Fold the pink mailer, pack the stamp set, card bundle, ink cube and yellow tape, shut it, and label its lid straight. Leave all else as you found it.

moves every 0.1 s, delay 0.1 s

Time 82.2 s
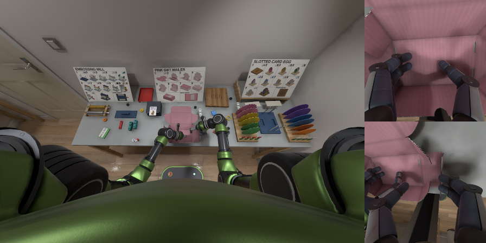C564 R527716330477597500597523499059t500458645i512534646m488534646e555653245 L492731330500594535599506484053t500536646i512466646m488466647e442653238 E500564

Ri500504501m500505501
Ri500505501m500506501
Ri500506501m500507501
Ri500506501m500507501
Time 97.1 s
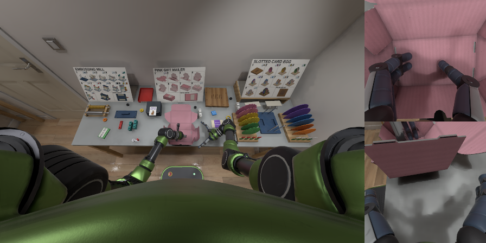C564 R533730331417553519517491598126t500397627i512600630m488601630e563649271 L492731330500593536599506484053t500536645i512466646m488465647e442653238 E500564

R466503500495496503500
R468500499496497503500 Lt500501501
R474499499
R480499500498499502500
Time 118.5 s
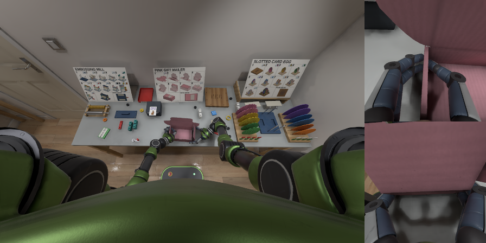C564 R518731329413548507506497600104t500440645i512561646m488560647e560647279 L477730343506556583600502491002t500509644i512490645m488491645e441651227 E500564

hold
hold
hold
Rt500509501i500491501m500486501 Lt500492497m500506498
Rt500508501i500492501m500488501 L499507499t500494498i500505499m500505499
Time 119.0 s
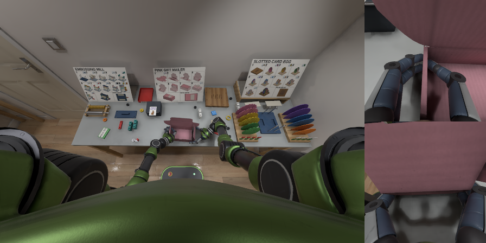C564 R518731330413548507506496600104t500440645i512561646m488560647e560647279 L477730343506555583599505490002t500509644i512490645m488491645e441651227 E500564

Rt500507501m500489501 L499508499i500504499
Ri500493501 L499510499t500495498m500504499
Rt500506501
Rm500489501 L499511499i500503498
Rm500490501 Lt500496498m500503499
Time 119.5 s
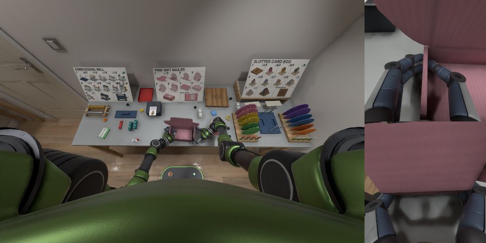C564 R518731330413548507506496600104t500440645i512562645m488561647e560647279 L477730343506554584599505490002t500510644i512490646m488491645e441651228 E500564

Rt500505501 Lt500496499i500503499
R500500500i500493502
hold
hold
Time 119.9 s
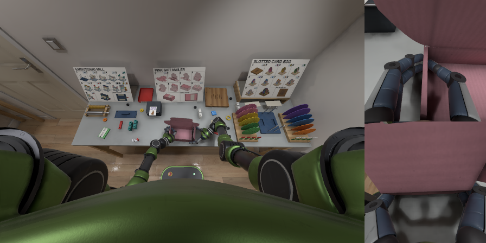C564 R518731330413548507506496600105t500439645i512562645m488561647e560647280 L477730343506554584599505490002t500510644i512489646m488491645e441651228 E500564

Rt500508502i500492502m500488502 L499511499502498494500t500495498i500504498m500504499
Rt500514502i500486502m500480503 L498509499500498492500t500492496i500506497m500507497
Rt500512501i500488501m500482502 L498507498498499489500t500491496i500507497
Rt500511501i500489501m500483502 L498505498497499486500t500493497i500505498m500505498
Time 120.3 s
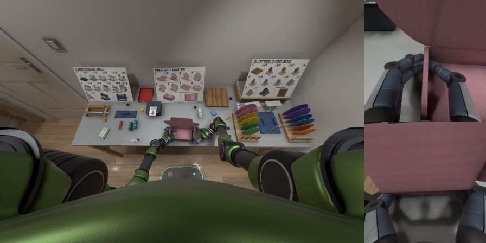C564 R518731330413548507506496600104t500440646i512561646m488561647e560647279 L476730343507555583599503490002t500510644i512490645m488491645e441651228 E500564

Rt500510501i500490501m500485501 L499501497497499484500t500497499i500501500m500502500
Rt500509501i500491501m500487501 L499497496498500486500t500501500i500499500m500500501
Rt500508501i500493501m500489501 L499496496498501488500t500499500m500501500
Rt500507501m500491501 L499495496498501491500t500499499i500499500
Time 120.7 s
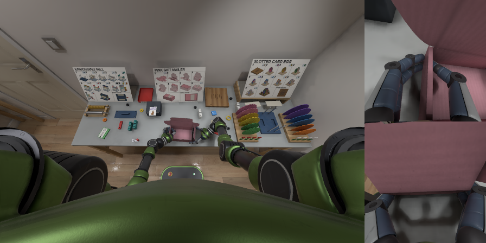C564 R518731329413548506506497600104t500439645i512560646m488560647e560647278 L477730341514559580599486492004t500511644i512490645m488489646e443651227 E500564

Rt500506501i500495501m500492501 L500496498499500494500t500498500
Rt500505501m500494501
Rt500504501i500496501 L500499499500500499500t500498499
Rm500495500 Lt500502501i500501502m500501500
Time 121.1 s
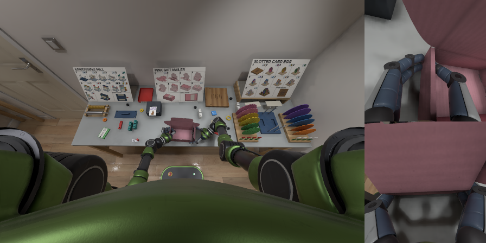C564 R518731329413548506505497600105t500438645i512561646m488560647e560647278 L476729341519559579598480492005t500511645i512490645m488488647e444651227 E500564

Li500502502
Rt500505501m500493501 Li500503501
Li500506500m500501500
Lt500495498i500504498m500505498
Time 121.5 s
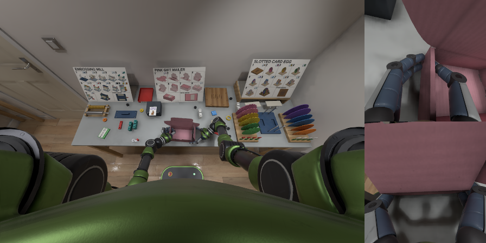C564 R518731329413548506505497600105t500438645i512561646m488560647e560647279 L476729341519559579598480492007t500514646i512491647m488487647e444651227 E500564

Lt500487494i500509495m500511495
Lt500480490i500514492m500516493
Lt500481490i500515493m500516493
Li500514493
